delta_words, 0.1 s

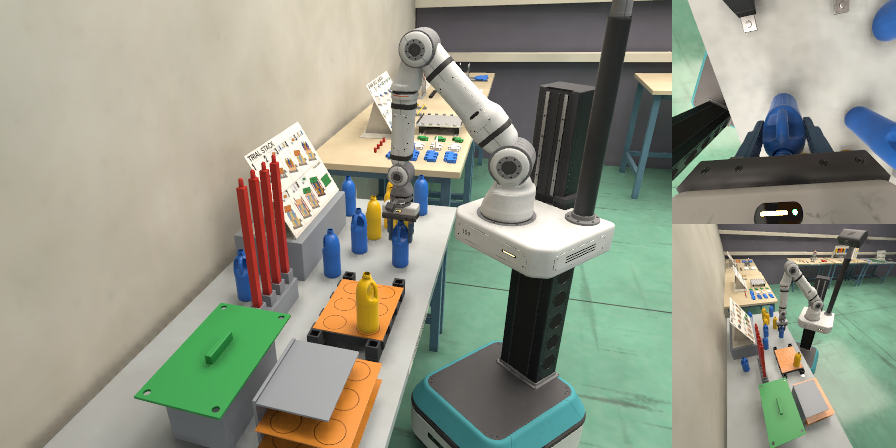R 177 764 1461, 0 100 0, -92 0 39, 54. Base. Camera 868, -2 43 90, 100 5 0

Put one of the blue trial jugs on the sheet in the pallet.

R up 10 close 4
